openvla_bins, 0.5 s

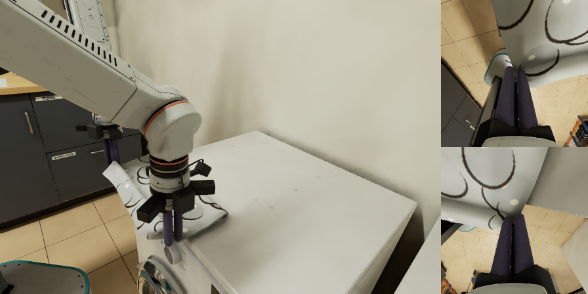R -96 176 481, -6 89 44, 98 -2 17, 8. L -312 47 715, -6 90 44, 63 38 -68, 8. Camera 406, 6 -90 -44

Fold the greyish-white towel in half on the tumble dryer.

132 127 132 128 128 128 11 132 127 131 128 128 128 0
